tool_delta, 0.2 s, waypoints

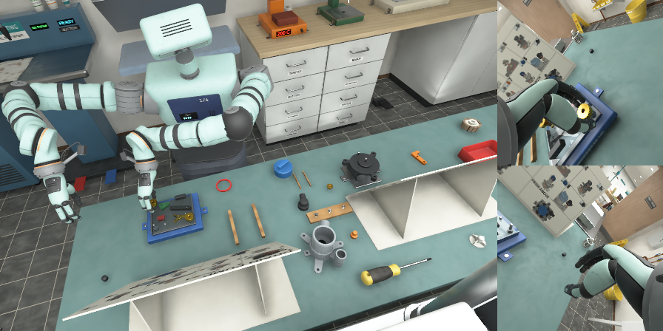R -520 584 400, 0 100 0, 25 0 -97, 35, tips 12 16 105, 18 63 105, 3 63 106. L -363 681 483, -1 100 0, -6 0 100, 35, tips 13 -15 104, 18 -62 106, 3 -63 105. Base. Camera 738, -6 74 67, 100 8 0

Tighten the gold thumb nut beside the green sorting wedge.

R500500500500500500499t500500500i500500500m500500500 L500500499501499459501t500500500i500500500m500500500 B500500500
